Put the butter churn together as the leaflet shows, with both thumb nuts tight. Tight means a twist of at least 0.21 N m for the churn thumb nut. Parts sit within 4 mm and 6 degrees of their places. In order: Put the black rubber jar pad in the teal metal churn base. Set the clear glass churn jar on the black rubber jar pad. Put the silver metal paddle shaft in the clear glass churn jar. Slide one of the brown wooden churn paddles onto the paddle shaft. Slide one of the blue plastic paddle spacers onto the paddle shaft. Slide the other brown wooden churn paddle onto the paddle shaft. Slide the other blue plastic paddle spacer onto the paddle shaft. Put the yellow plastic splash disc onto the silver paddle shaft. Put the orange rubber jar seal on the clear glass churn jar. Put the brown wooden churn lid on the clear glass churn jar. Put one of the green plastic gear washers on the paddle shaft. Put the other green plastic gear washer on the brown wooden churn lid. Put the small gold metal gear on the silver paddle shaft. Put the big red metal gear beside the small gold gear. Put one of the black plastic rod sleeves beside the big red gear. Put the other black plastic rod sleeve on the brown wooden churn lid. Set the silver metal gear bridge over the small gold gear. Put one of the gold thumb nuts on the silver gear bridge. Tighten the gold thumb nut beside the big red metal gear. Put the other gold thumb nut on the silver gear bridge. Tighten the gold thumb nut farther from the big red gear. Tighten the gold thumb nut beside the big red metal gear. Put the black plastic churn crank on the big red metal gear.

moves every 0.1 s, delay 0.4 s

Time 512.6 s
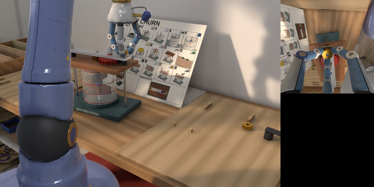C523 R488565489500600500406500465023t500480646i518509646m484509646e460497411

R499500499500519500500
R499500499500518500500
R500500499500518500500
R500500500500518500500
R499500500500518500500
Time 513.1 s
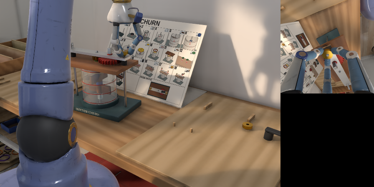C523 R488565488500600499400500495023t500480646i518510646m484510646e460497411

R499500500500518500500
R500500500500518501500
R500500500500518501500
R500501500500518500500
R499500500500518500500
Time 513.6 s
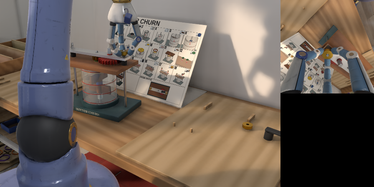C523 R489565488500600500404500530023t500481646i517510646m484510646e459497411

R499500500500518500500
R499500500500518500500
R499500500500518500500
R499500500500518500500e495501502
R499500500500518500500
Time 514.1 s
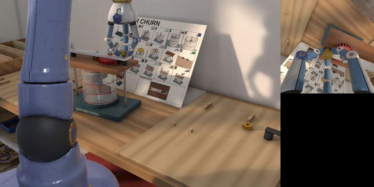C523 R489565487499600500420500560023t500481646i518510646m484510646e459497412

R499500500500518500500
R500500500500518500500
R500500500500518500500
R499500500500517500500
R499500500500515500500
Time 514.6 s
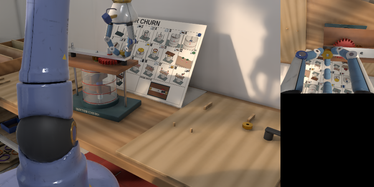C523 R488565487500600500445500584023t500481646i517510646m484510646e457498412

R500500500500512500500t501512494i483491491m515494493
hold
hold
hold
R499500500500506500500
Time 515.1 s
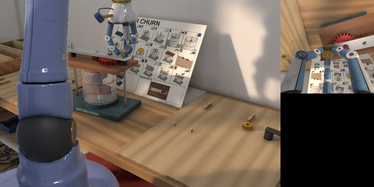C523 R488565487500600500477500597023t500481646i517510646m484510646e457498412

R499500500500513500500
R499500500500519500500
R500500500500524500500
R500500500501529500500
R499500500501533500500
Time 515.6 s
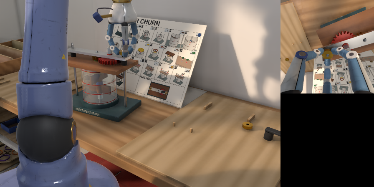C523 R488565486500600500486500599023t500481646i517510646m484510646e457498412

R499500500500535500500
R500500500500536500500
R500500500500536500500
R500500500500536500500
R500500500500536500500
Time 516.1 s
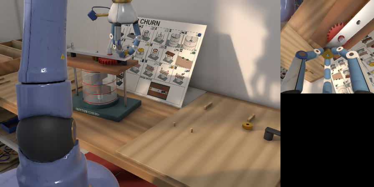C523 R487565486500600501531499595023t500481646i517510646m484510646e456498412

R500500500500536500500
R500500500500536500500e494501503
R500500500500536500500
R500500500501536500500
R500500500501535500500
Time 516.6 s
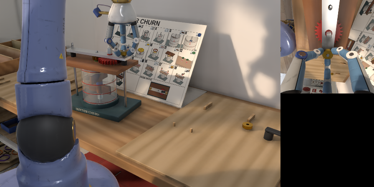C523 R486565487500600501588499548023t500481646i518510646m484510646e455498413

R500500500500535500500
R500500500500536500500
R500500500500536500500
R500500500500536500500
R500500500500536500500
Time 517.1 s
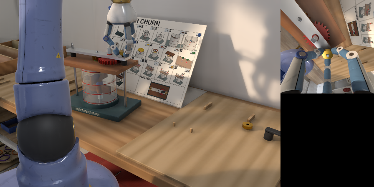C523 R486565487501600501598499483023t500481646i518510646m484510646e453498414

R500500500500533500500
R500500500500520500500
R501500499500507500500
hold
hold
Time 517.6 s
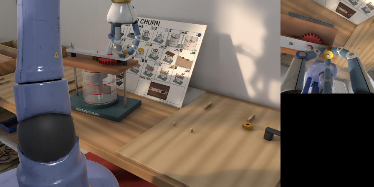C523 R486565488501600500566500425023t500481646i518510646m484510646e451499415

R500500500500515500500e495501503
R500500500500529500500e493502504
R500500500500531500500
R500500500500527500500
R500500500500521500500t501511495i482492491
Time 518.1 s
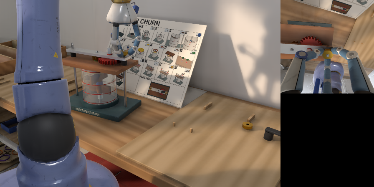C523 R486565488501600500554500416023t500481646i518510646m484510646e450499415

R500500499500515500500
R500500499500508500500
hold
hold
Rt501509496i486494493m511495495
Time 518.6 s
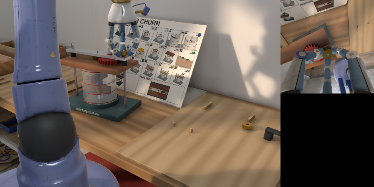C523 R487565489501600500507500400023t500481646i518510646m484510646e448500417

Rt500503499i495498498m504498499
Rt500499500i501500500m499500500
Rt500499500i501501500m499501500
Rt500498500i501501500m498501500
Rt500498500i501501500m498502500
Rt500497500i503502500m497502500
Ri502502500
Rm497502500
Rt500498500
Ri501500500m498501500
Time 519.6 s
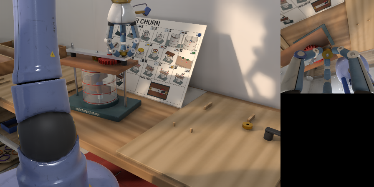C523 R487565489501600500503500400028t500478646i520511646m482511646e447500417

hold
Rm499500500
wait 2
R501496500
R501493500500499500500
R501492500500494500500
R500494500500488500500
R500497500500479500500
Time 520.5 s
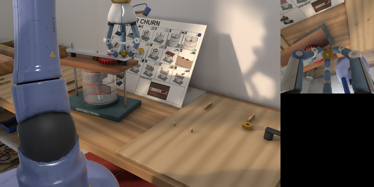C523 R487565489501600500503500400036t500474646i523513646m478513646e447500417

R500499499500472500500
R500499499500464500500
R500499500500457500500
R500500501500453500500
R500500500500451500500
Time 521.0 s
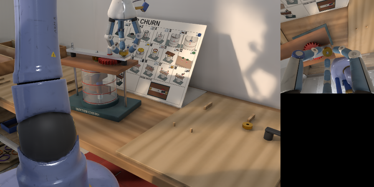C523 R487562489501600500521500402036t500474646i523513646m478513646e449499416

R501500500500450500500
R501500500500450500500
R500500500500450500500
R500499500500450500500
R500499500500450500500
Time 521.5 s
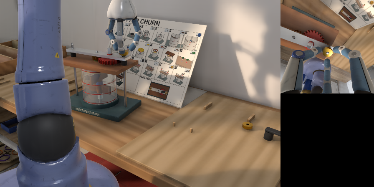C523 R486562488501600500580499440036t500474646i523513646m478513646e452498414

R500500500500450500500
R500500500499450500500e501500501
R500500500499450500500e501500501
R500500500500450500500e502500499
R500500499500451501500
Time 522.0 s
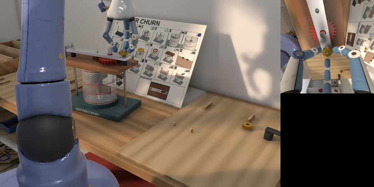C523 R486562487501600501592499539036t500474646i523513646m478513646e455498413

R500500500500450500500
R500500500500450500500
R500499500500450500500
R500499500500450500500
R500500500500450500500
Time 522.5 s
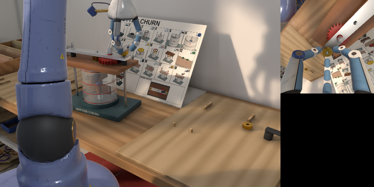C523 R487562486499600501522499598036t500474646i523513646m478513646e456498412

R500500500500450500500
R500500500500450500500
R500499500500450500500
R500499500500450500500
R500500500500451500500
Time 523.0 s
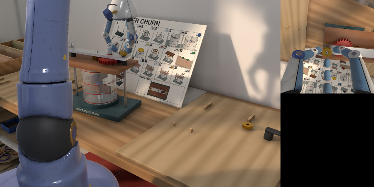C523 R488562487499600500433499575036t500474646i523513646m478513646e458497412

R500500499500452500500
R500500499500454500500
R500500500500461500500
R500500500501468500500
R500500500501476500500
